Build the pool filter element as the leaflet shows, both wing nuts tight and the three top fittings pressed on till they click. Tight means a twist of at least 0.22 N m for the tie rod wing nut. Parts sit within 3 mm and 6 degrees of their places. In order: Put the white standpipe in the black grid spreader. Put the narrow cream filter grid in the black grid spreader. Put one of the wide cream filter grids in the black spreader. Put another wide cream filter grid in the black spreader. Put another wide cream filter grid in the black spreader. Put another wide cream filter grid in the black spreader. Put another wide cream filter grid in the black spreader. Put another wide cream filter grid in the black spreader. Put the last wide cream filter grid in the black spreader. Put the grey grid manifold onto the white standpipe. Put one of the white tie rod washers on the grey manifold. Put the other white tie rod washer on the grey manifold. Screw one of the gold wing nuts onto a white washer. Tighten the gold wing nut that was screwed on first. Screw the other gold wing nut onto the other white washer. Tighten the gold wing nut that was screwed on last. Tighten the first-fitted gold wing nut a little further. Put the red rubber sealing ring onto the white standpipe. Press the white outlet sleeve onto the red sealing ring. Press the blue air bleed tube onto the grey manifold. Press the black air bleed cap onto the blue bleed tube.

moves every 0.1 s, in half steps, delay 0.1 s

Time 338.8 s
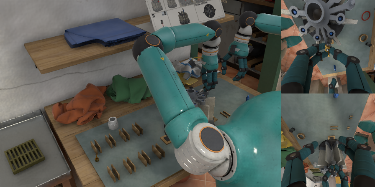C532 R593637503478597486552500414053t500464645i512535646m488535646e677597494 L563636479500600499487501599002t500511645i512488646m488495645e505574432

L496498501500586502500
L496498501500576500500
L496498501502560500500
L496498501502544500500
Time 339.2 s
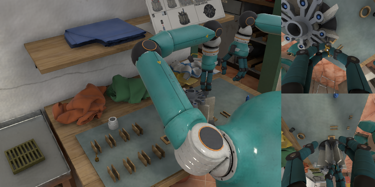C532 R593637503478597487552500414053t500464645i512535646m488535646e677597494 L563636478500600500549500587002t500511645i512488646m488495645e503579434

L497498503500526500500
hold
hold
L497498503502504502500
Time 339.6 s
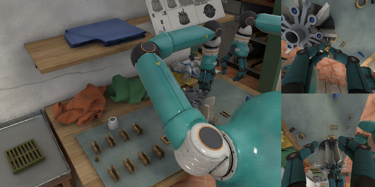C532 R593637503478597487552500414053t500464645i512535646m488535646e677597494 L563636478500600499559501580002t500511645i512488646m488495645e503580434

L497498503502522502500e500496498
L497498503502542500500e498502498
L497498503500552500500e496508501
L497498503500552500500
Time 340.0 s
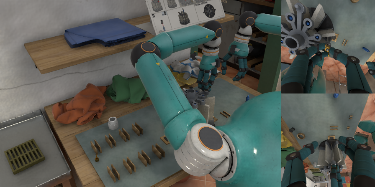C532 R593637502478597486552500414053t500464645i512535646m488535646e676598494 L563636478500600499579501562002t500511645i512488646m488495645e503581434

L497498505502534500500
hold
hold
hold
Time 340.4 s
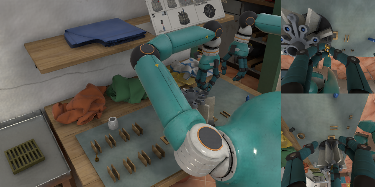C532 R593637502478597487552500414053t500464645i512535646m488535646e677598494 L563636478500600500587500549002t500511645i512488646m488495645e502582435

L497498505502522500500
L497498505502544500500
L497498505500554500500i500521489m500512494
L497498507500552500500
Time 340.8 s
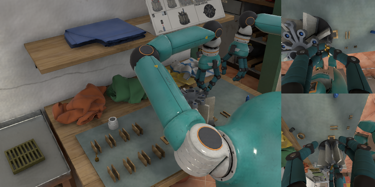C532 R593637502478597487552500414053t500464645i512535646m488535646e677598494 L563636478500600500596500529002t500511645i512488646m488495645e502583435

L497498507502532500500
hold
hold
L499498506502522500500
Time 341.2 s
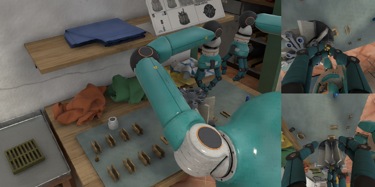C532 R593637502478597487552500414053t500464645i512535646m488535646e677598494 L563636478500600499600501510002t500511645i512488646m488495645e502585436

L499498504502546500500
L499500504500554500500
L499500506500552500500
L499498506502532498500
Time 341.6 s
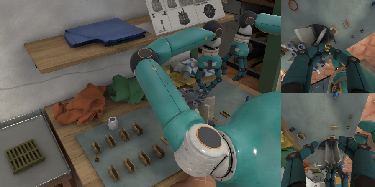C532 R593637502478597487552500414053t500464645i512535646m488535646e677598494 L562636478499600499598501478002t500511645i512488646m488495645e502586436

hold
L499498506502502500500
hold
hold
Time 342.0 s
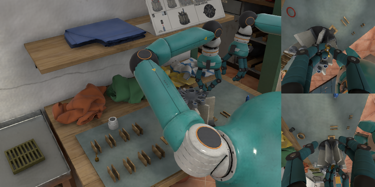C532 R593637502478597487552500414053t500464645i512535646m488535646e677598494 L562636478499600500595501468002t500511645i512488646m488495645e501587437

L501498506502522498500
L501498506500544498500e500502500
L501498506500554500500
L501498506502550500500
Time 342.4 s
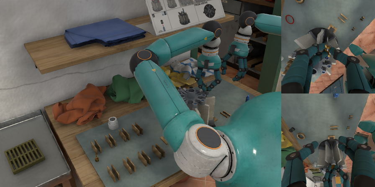C532 R593637502478597487552500414053t500464645i512535646m488535646e676598494 L562636478499600499586500449002t500511645i512488646m488495645e501588437

L501498506502532498500i500522489m500511495
hold
hold
L501498504502522500500
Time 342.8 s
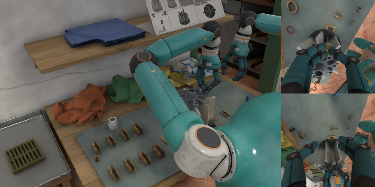C532 R593637502478597487552500414053t500464645i512535646m488535646e676598494 L562636478500600500574500433002t500511645i512488646m488495645e501589437

L501498504500546500500
L501498506500556500500
L501498506502552498500
L503498503502532498500
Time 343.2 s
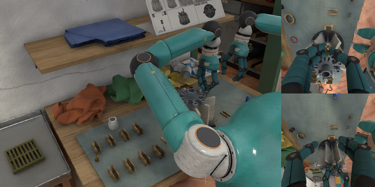C532 R593637503478597487552500414053t500464645i512535646m488535646e676598494 L562636478499600500549500413002t500511645i512488646m488495645e501590438

L503498503
hold
hold
L503498503500522500500
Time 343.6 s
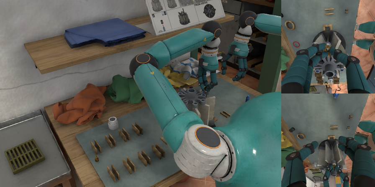C532 R593637503478597487552500414053t500464645i512535646m488535646e676598494 L562636478499600500540500408002t500511645i512488646m488495645e501591438

L503498503500546498500
L503498505500556498500
L505498503500552498500
L505498503500532500500
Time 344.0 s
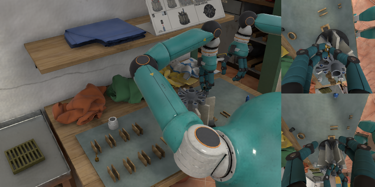C532 R593637503478597487552500414053t500464645i512535646m488535646e676598494 L562636478499600500509500400002t500511645i512488646m488495645e501593438

hold
hold
hold
L505498503500524498500i500522488m500510496e500496500
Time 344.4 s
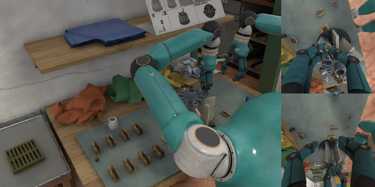C532 R593637503478597487552500414053t500464645i512535646m488535646e676598494 L562636478499600500500500400002t500511645i512488646m488495645e501593438

L505498503500546498500
L505498503500556498500
L506498501500552498500
L506498501500532498500
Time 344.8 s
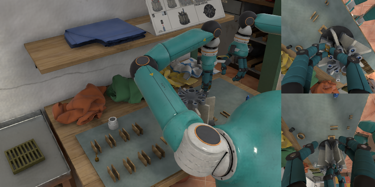C532 R593637503478597486552500414053t500464645i512535646m488535646e677597493 L562636478499600500464500407002t500511645i512488646m488495646e501594439

L506498501500512500500
hold
hold
L504500501500516498500
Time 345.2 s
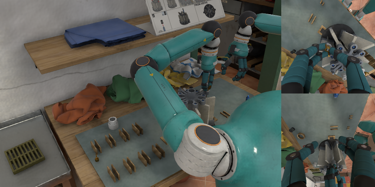C532 R593637503478597487552500414053t500464645i512535646m488535646e677597493 L562636478499600500459500409002t500511645i512488646m488495646e501594439

L502500502500532498500
L502500502500536498500
L502500502500536500500
L504500501500538500500
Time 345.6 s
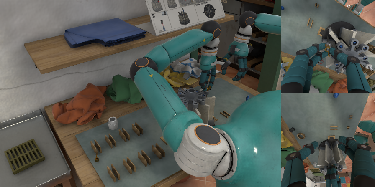C532 R593637503478597487552500414053t500464645i512535646m488535646e677597493 L561636478500600500440500420002t500511645i512488646m488495646e501595439

L504500501498536500500
L502500502498522500500
hold
hold
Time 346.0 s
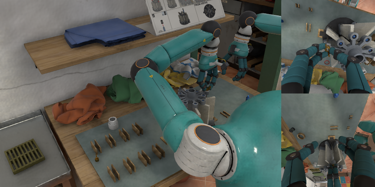C532 R593637503478597487552500414053t500464645i512535646m488535646e677597493 L562636479499600500425500434002t500511645i512488646m488495646e501596439

Lt500483492i500517492m500507497
Lt500494498i500506498m500503499
Lt500501500i500499500m500499500
Lt500502500i500498500m500498500
L502500500t500503499i500496500m500497500
Lt500503499i500495500m500495500
